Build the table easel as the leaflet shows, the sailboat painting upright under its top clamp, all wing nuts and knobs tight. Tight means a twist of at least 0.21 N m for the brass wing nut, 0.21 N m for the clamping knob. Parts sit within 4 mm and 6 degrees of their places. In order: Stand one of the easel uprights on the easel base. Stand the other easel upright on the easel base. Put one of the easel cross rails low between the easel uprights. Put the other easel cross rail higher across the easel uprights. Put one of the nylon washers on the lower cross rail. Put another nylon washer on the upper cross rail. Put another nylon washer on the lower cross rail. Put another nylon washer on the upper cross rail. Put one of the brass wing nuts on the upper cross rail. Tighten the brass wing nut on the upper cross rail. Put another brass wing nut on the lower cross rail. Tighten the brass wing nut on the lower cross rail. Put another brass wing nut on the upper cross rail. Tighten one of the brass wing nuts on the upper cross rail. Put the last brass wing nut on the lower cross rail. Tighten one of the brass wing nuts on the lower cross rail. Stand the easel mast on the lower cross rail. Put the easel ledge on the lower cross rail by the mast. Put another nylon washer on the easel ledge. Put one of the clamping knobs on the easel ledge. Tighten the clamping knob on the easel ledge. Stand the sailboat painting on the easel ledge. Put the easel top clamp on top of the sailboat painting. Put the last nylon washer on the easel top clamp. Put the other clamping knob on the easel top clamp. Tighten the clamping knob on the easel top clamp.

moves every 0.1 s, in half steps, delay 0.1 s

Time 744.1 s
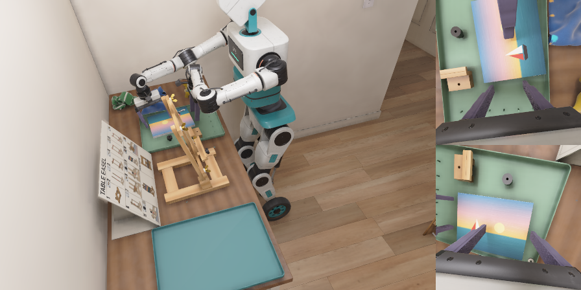C543 R398751571514599504407515467124e443687619 L446753582486599495467500594080e473681512

R498510499 L500510500
hold
R500500500
hold
hold
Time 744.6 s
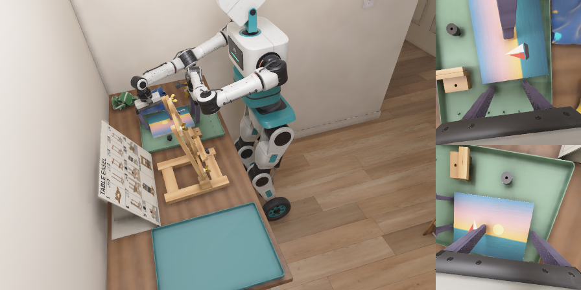C543 R398753571514599504407514467124e443688619 L445755582487599496467500594080e473682512

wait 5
R500502500 L496500500
L492500498
R500502500 L490500497
L490500497
L494500499
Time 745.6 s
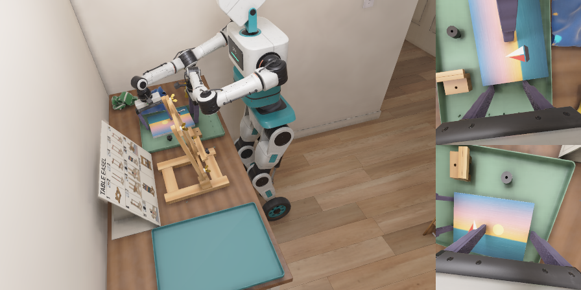C543 R398753571514599504407514467124e443688619 L444755582487599496467500594080e473682512

hold
L498500499
R500500500500500500497
R500500500500500500508
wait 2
R500500500500500500508
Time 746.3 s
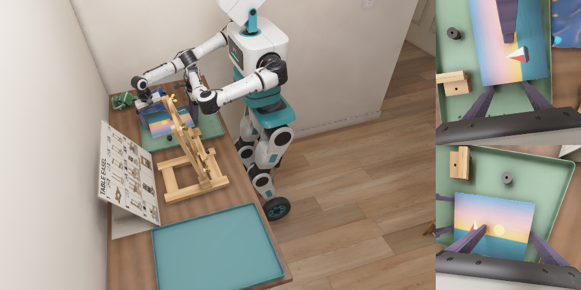C543 R398753571514599504407514467122e443688619 L443755582487599496467500594080e473682512

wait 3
R498500499500500500508
hold
R500500500500500500497
hold
R500500500500500500497
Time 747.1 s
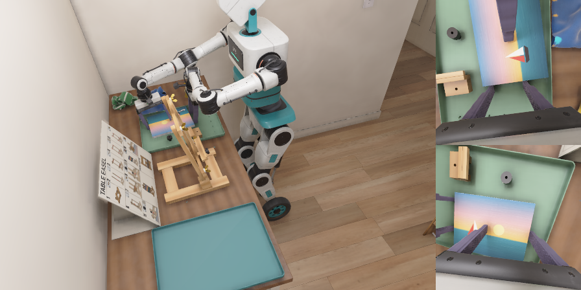C543 R398753571514599504407514467116e444688619 L443755582487599496467500594080e473682512

hold
R500500500501500498497
hold
R503500499500500500497
hold
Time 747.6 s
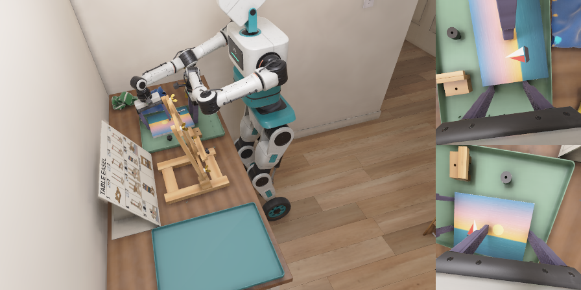C543 R398753571515599504407515467110e444687618 L443755582487599496467500595080e473682512

R502502501500500500497
hold
R502500501501500498497
hold
R502500501501500498497
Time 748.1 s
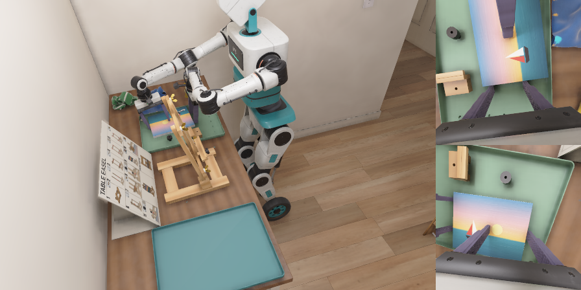C543 R398753571514599504407514467102e444687618 L443755582488599496467500595080e473682512

hold
R503500499500500500497
hold
R504502502501500498497
hold
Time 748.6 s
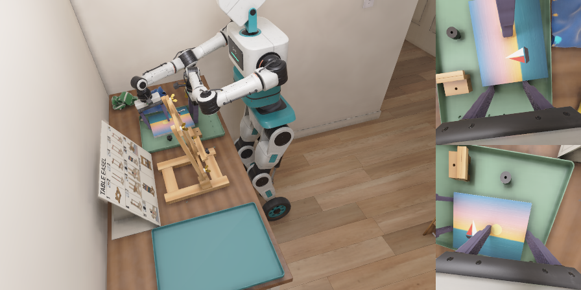C543 R398753571514599504406514468097e444687618 L443755582488599496467500595080e473682512

R504500502501500498497
hold
R503500499501500498497
hold
R503502499500498500497
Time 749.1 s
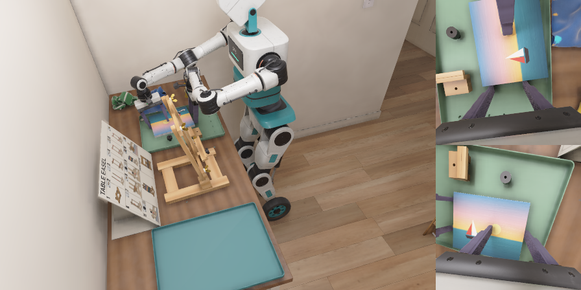C543 R398753571514599504407515468089e444687618 L443755582488599496467500595080e473682512

hold
R504500502501500498497
hold
R504500502501500498497
hold
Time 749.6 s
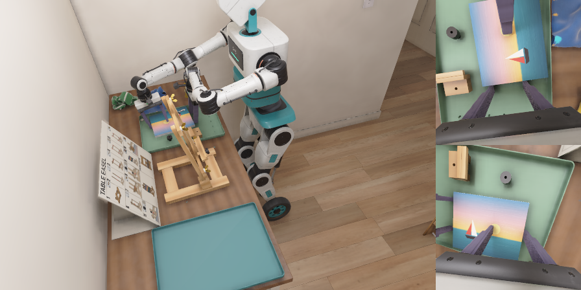C543 R398753571514599504407514467084e444687618 L443755582488599496467500595080e473682512

R504502502501500498497
hold
R504500500499500497497
hold
R504500502501500498497
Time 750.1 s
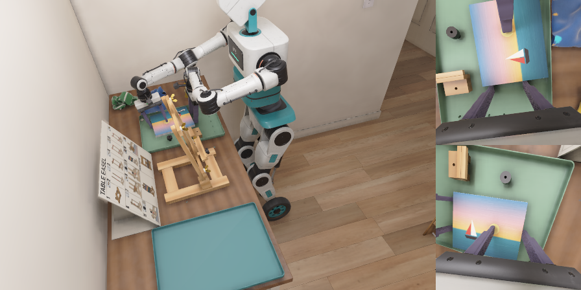C543 R398753571514599504407514467076e444687618 L444755582488599496467500595080e473682512

hold
R504500500500500500497
hold
R504502502501498498497
hold
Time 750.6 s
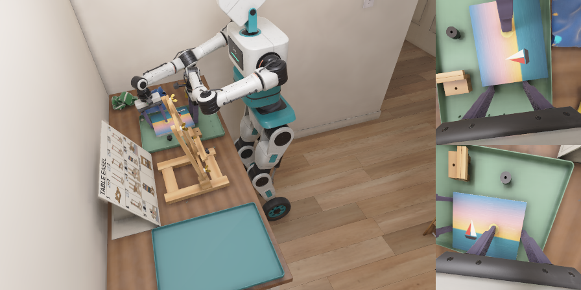C543 R398753571513599504406514468071e443688619 L444755582488599496467500595080e473682512

R504500502501500498497
hold
R504500500501500498497 L496500498
hold
R504500500501500498497
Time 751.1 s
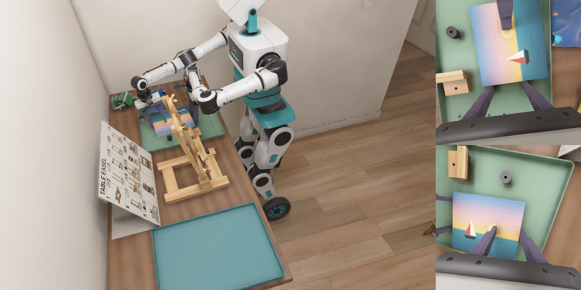C543 R398753571513599504406514467064e444688618 L444755582488599496467500595080e473682512

hold
R504502502499500497497
hold
R504500502501500498497
hold
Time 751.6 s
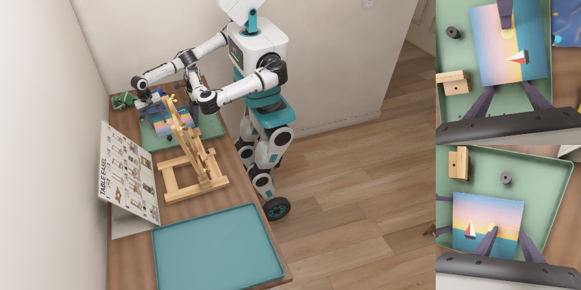C543 R398753571513599504406514467059e444688619 L444755582488599496467500595080e473682512

R504500502501500498497
hold
R504502502501498498497
hold
R504500500501500498497
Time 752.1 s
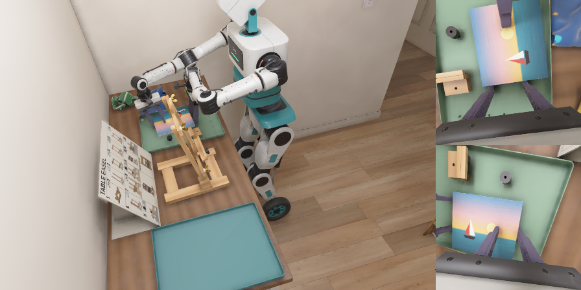C543 R398753571513599504407514467052e444688618 L444755582488599496468500595080e473683512

hold
R504500500501500498497
hold
R504500500499500497497
R504500500499500497540
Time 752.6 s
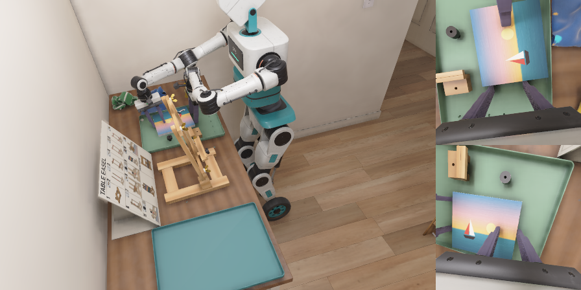C543 R398753571513599504406514468047e444688618 L444755582488599496467500595080e473683512

R505500503501498498540
R504500502501498498540
R502502501501500498540
R500500500501500498540
R501498498500500500537
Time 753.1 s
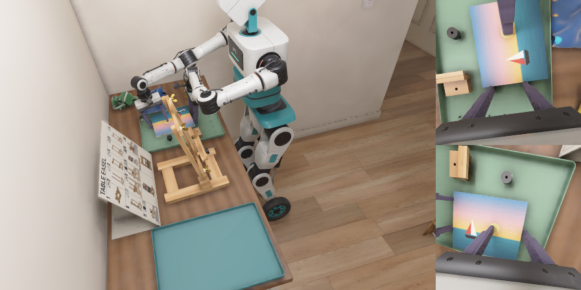C543 R398754571514599504407515467087e444688618 L443755582487599496467500594080e473682512

hold
hold
hold
hold
hold
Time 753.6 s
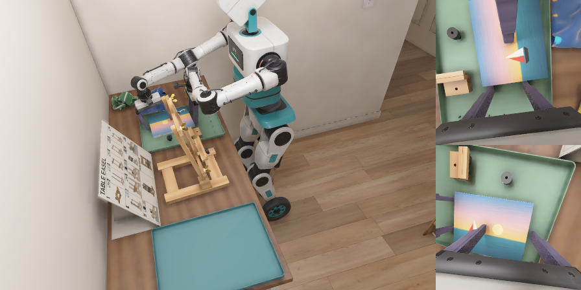C543 R398753571514599504407515467124e444687618 L443755582487599496467500595080e473682512

hold
R500500500
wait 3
R502502501500500500493 L498502499
R504502502 L496502498
R504502502 L494500499
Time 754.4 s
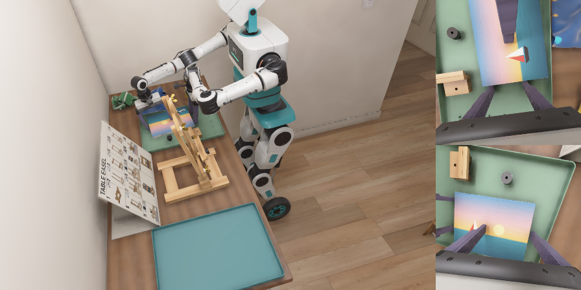C543 R398753571514599504407515467124e444688618 L443755582487599496467500594080e473682512

R504502504500500500504 L494500499
R509502505501500498493 L492500498
R510502503 L492500498
R511502501 L491500495
R511504501500500496504 L491500495
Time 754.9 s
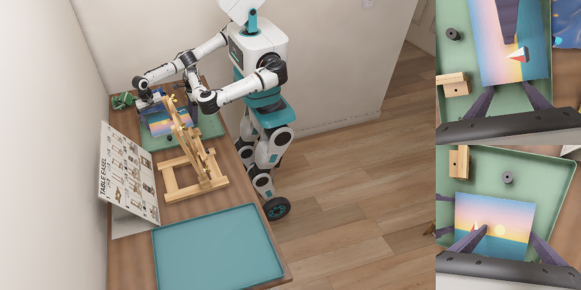C543 R399754572513599504406513468119e443690621 L443755582488599496468500595080e473683512

L488498494499498502500
R510502503
R507502504502498496497
hold
hold
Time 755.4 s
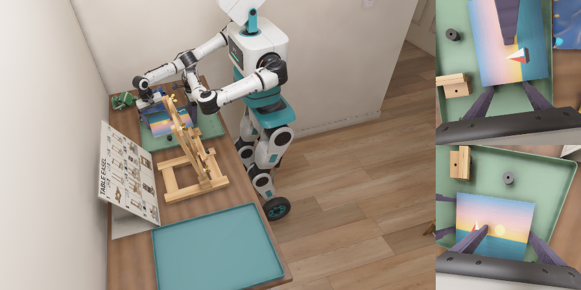C543 R399754572513599504407513467113e443691621 L442755581489599496467500595080e473683512

R506502501501500498507
hold
hold
hold
R504502502
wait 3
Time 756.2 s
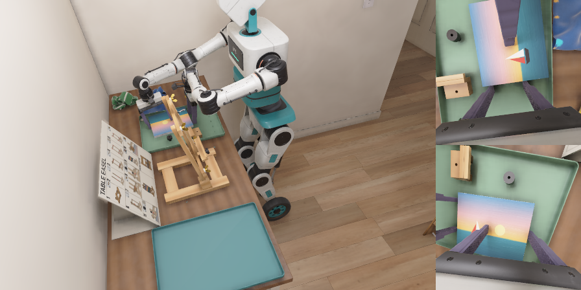C543 R400754572513599504407514467110e443691622 L442755581488599496467500594080e473683512

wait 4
R502500501 L498498499
R502496501 L498494499
R502488501 L500488500
R502482501 L500482500
R502482501 L500482500
R502484501 L498484499
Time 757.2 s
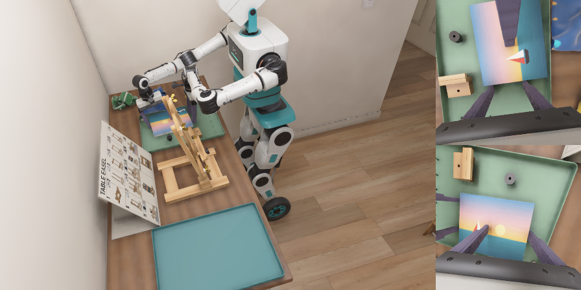C543 R400752572513599504407514467110e443690622 L442753581488599496467500594080e473681512

R500486500 L500486500
R500488500 L500490500e498486499
hold
L499498502
hold
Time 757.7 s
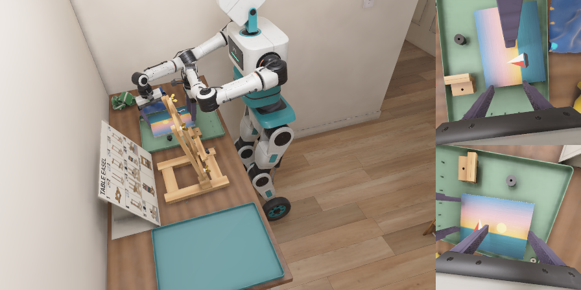C543 R400748572514599504407514467110e442689622 L441750581488599496467500594080e472679512

R500500500 L500500500
hold
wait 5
Re496486504
Re490478511
Re487476512
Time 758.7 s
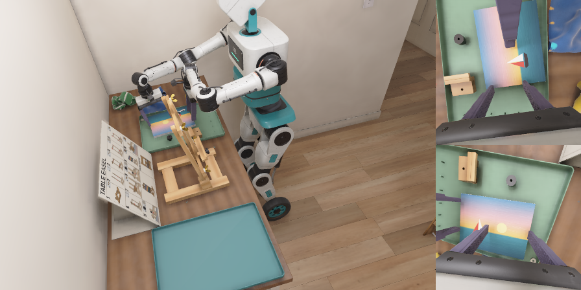C543 R400748572514599504407514467110e442688622 L441750581488599496467500594080e472679512

Re488478510
Re490476511
Re491476509
Re492474507
Re493474505
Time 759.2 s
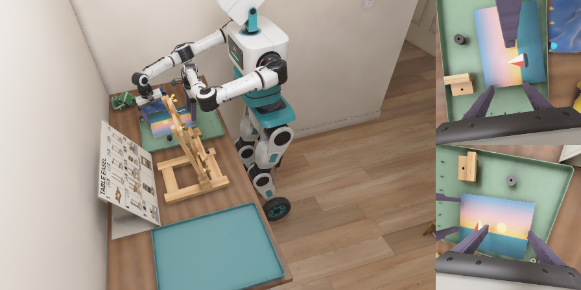C543 R400748572514599505407514467110e439682625 L441750581488599496467500594080e472678512

Re494474504
Re495472502
Re496474498
hold
hold
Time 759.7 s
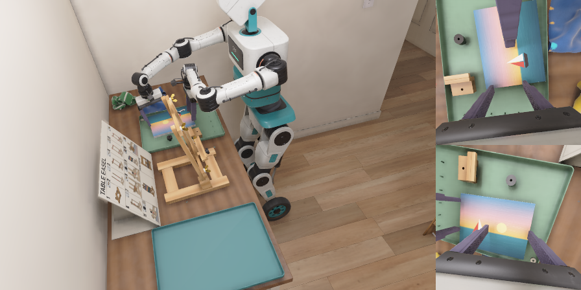C543 R400748572514599505407514467110e438675626 L441750581488599496467500594080e472678512

hold
hold
L499498502499504502503
L499496502497510501497
L498494504496518500500
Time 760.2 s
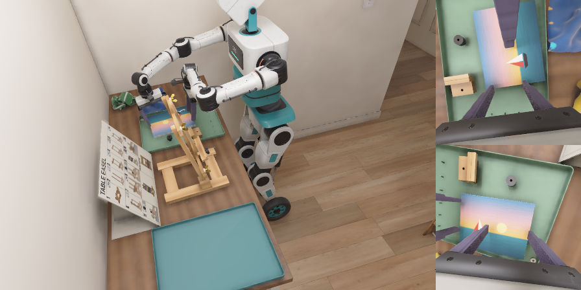C543 R400748572514599504407514467110e438674626 L441750581487599495469500595080e472678512

L496492504493526501500
L496492504490530502508
L497490505490532502497
L497490505491532500500
L496490504491532500500
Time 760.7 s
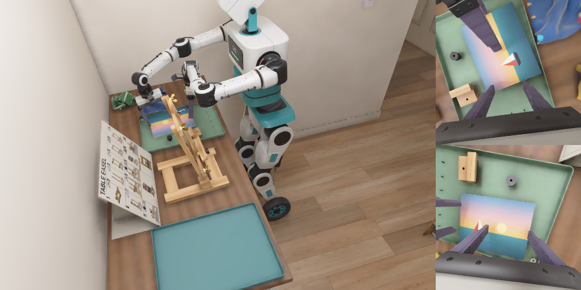C543 R400748572514599504407514467110e438674626 L441747583485598492495508600077e471675515

L494490504492532503500
L494490504492532503497
L496490504491532500500
L495490506491532500497
L495490506490532502500
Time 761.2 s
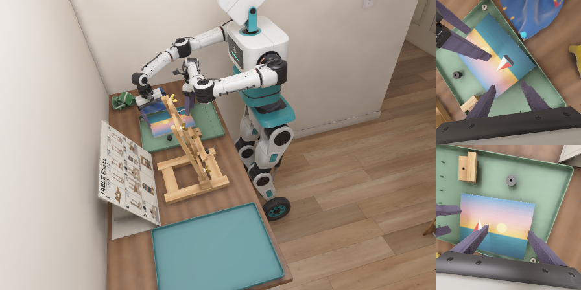C543 R400748572514599504407514467110e438674626 L439745584481598489525516596068e470672518

L496492504490532502497
L496494504492532503500
L496496504493532501497
L497498501491532500500
L496502498490532502497
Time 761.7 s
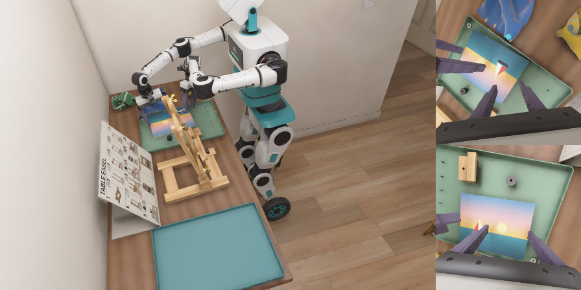C543 R400748572514599504407514467110e438674626 L438743585476596487552524582062e469669520

L498504499490532502500
R500500500500500500505 L498504499491532500497
R497498501501500498500 L498502499493532501500
R497498501501500498508 L498504499492532503497e501486498
R498496499 L498504499490532502500
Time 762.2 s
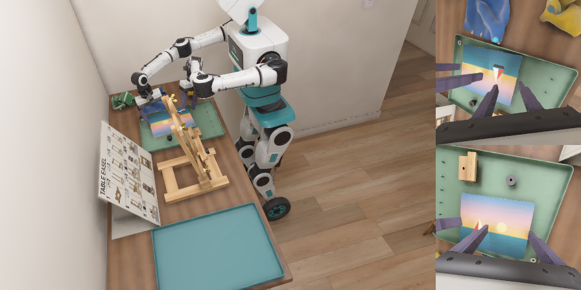C543 R400748572514599505407515467118e438674625 L438744584471595487574531560053e469668520

R497496501499500497504 L497504501491532500497
R496498500 L496508500493530501500
R496502498501500498500 L496510498493528501497
R496506498 L498512499496520500500
R498510499501500498500 L497516501497512501500
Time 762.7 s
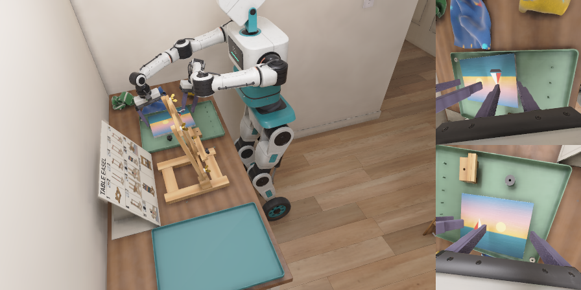C543 R399748572516599505407517467122e439675623 L437746584467594488587535534047e470666520

R500514500 L497520501
R500516500500500500505 L499520502
R500514500 L500518500500500500500
R500512500 L500518500
R500510500 L500514500
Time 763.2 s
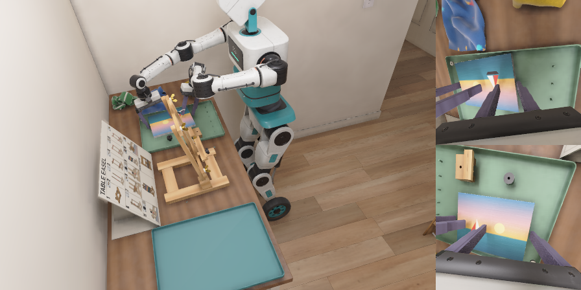C543 R399752572517598505407517467123e441677620 L436751584466593489588536531047e469668520

R500506500500500500497 L502510501
hold
hold
hold
hold
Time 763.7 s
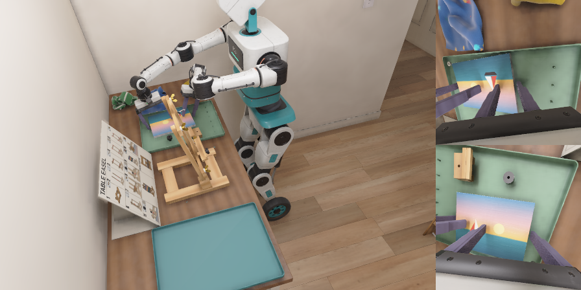C543 R399753572517598505407517467124e441677620 L437753584466593489588536531047e469670520

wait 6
R500502500500500500493 L494502499
L489502499
R503504499 L489502499
R502502501500500500504 L492502498
L495502497
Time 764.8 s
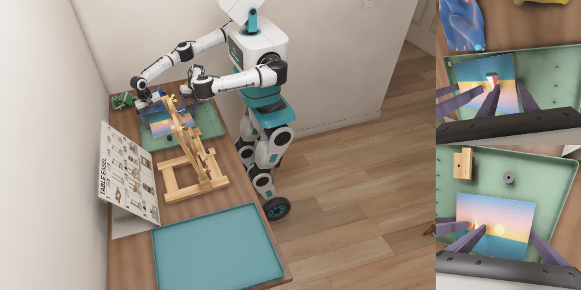C543 R399753572517598505407517467124e441678620 L435753584466593489588535531047e469670520

R500500500
hold
R503500499500500500504
hold
hold
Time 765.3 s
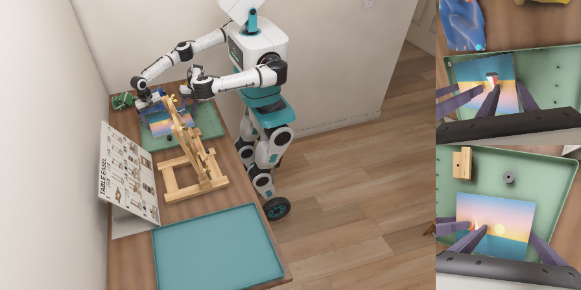C543 R399753572516599505407517468118e440678621 L435753584467594489588535531047e469670520

R504500500501500498504
hold
R504500500501500498514 L495500497
hold
hold
hold
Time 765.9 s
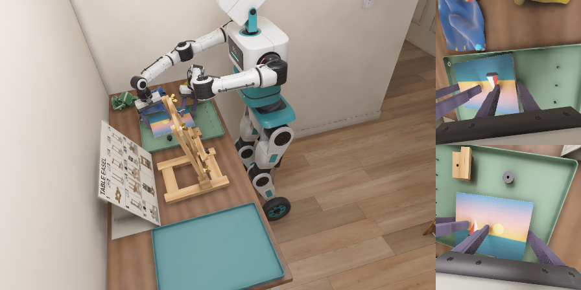C543 R399753572516599505407516468107e440677621 L435753584467594489589535531048e469670520

R502502501501500498493 L498500499
L496500498
R500502500
R500502500500500500504 L495500497
R503502499500500500504
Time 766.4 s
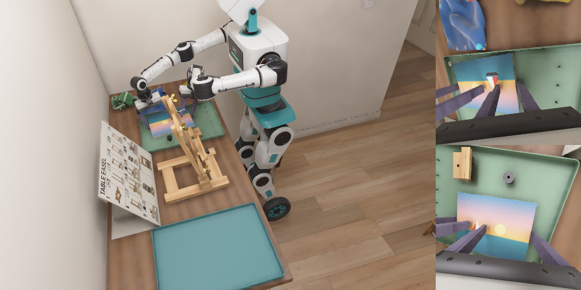C543 R399753572516599505407517468118e441678620 L434753583467594489588535531048e470670520

R504500500501500498504
R504500502501500498504
R506500501501500498493
hold
hold
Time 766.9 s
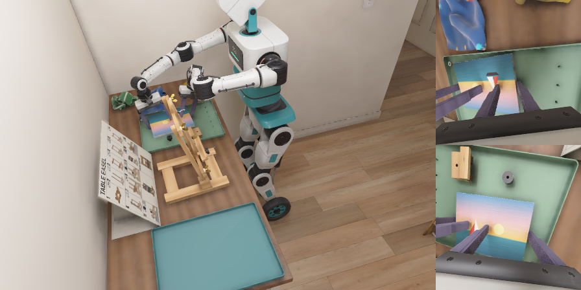C543 R399753572515599505407516468109e441678621 L434753583467594489589535531048e470670520

R502500501499500497504
R506502501500500496496
R504500500501500498500
hold
hold
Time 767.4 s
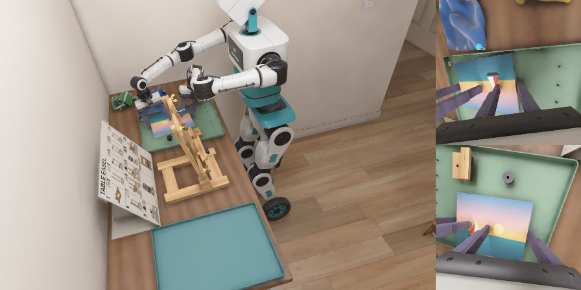C543 R399753572516599505407517468105e441678620 L434753583467594489589535531047e470670520

hold
R504502502
hold
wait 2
R502500501501500498493 L496500498
L494500499
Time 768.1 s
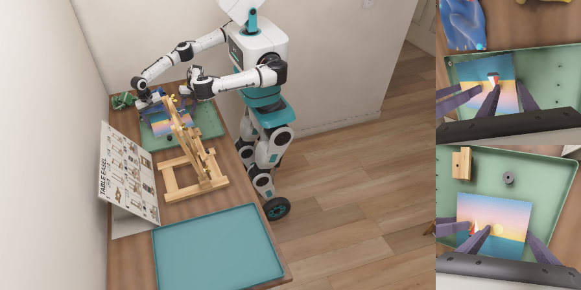C543 R399753572516599505407517468100e441678621 L434753583467594489588535531047e470670520

R502502501
R504502502501500498497 L492502498
hold
L493500496
hold
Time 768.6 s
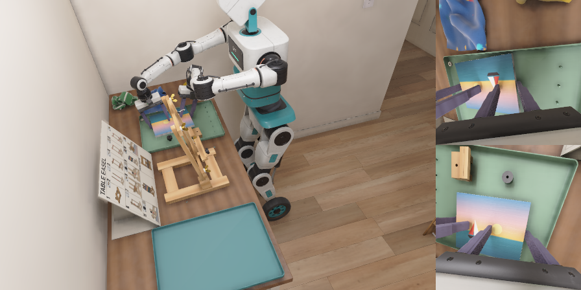C543 R399753572516599505407516468092e441678620 L434753583467594489589535531048e470670520

hold
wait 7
R503498499 L496498498
R503496499 L496496498
R503494499 L496492498
R504492502 L498490499
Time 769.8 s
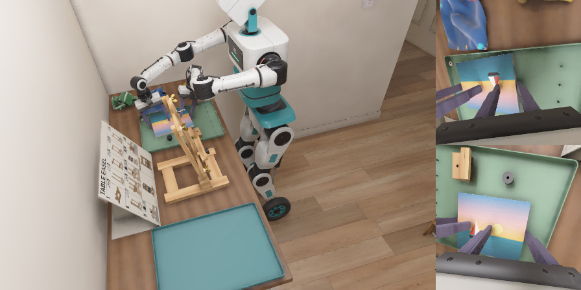C543 R399753572516599505407517468092e441678620 L433753583467594489589535531048e470670520

R504490502 L497488501
R501488503 L497488501
R502488501 L498488499
R502488501 L498490499
R500488500 L498490499
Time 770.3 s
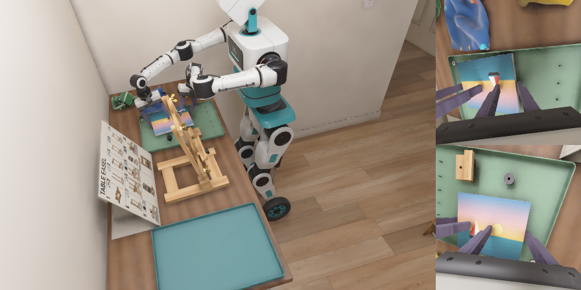C543 R399750572516599505407517468092e440676621 L433750583467594489588535531048e470669519

R500490500 L496490498
R500492500 L496492498
R500494500 L498494499
R500496500 L498496499
hold
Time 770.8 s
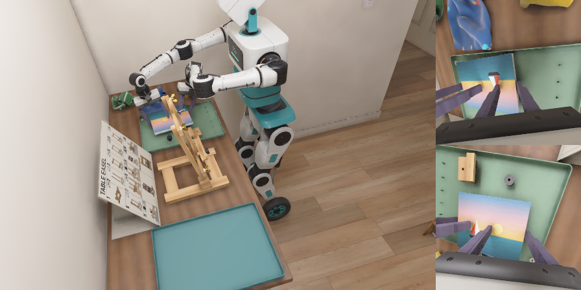C543 R399748572516599505407517468092e440675621 L433748583467594489588535531047e470668519

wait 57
R500498500 L500498500
R500496500 L502496501
R498494499 L502494501
L504494502
R498498499
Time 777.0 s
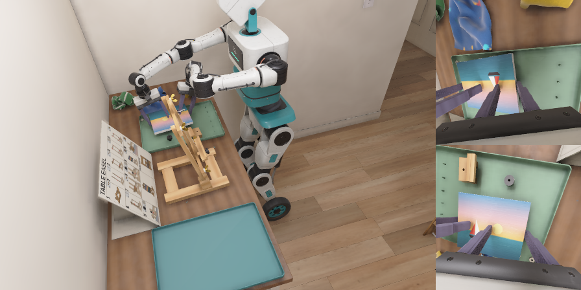C543 R399748572516598505407517468092e441675620 L433747583466593489588536531047e470667519

hold
hold
hold
hold
hold
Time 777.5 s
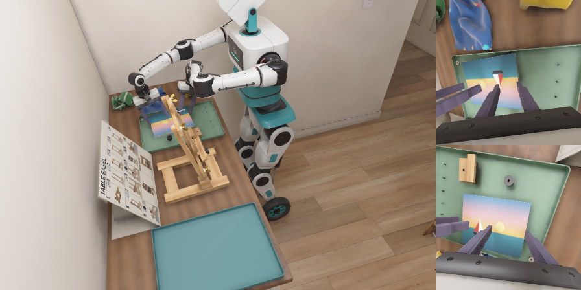C543 R399747572516598505407517468092e441675619 L433747583466593489588536531047e470667519

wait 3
R502498501500500500532 L506500501
R505494503e492490516 L514500503e499492502
L518498505
L515496505
R501502498 L509500505
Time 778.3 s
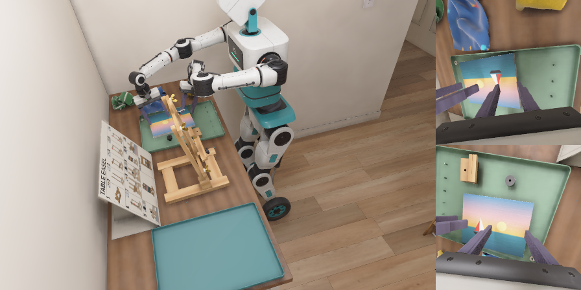C543 R399747572516599506407517468100e440673621 L436747584466593489588536531047e470666519

R501506498 L502504501
R501510498 L500510500
R501514498 L499514502
R498516499 L500518500
R499516502 L500520500
